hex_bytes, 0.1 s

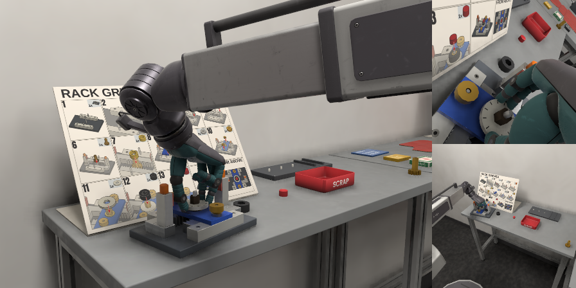R -40 220 705, 0 100 0, 67 0 74, 38, tips 15 21 122, 24 74 123, 7 75 123, -8 29 64, -17 31 57. Camera 280, 0 16 99, 100 1 0

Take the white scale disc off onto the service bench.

8007FD7E7800800800C187FA7D18108048158007FA81380A8077F37F2800800800
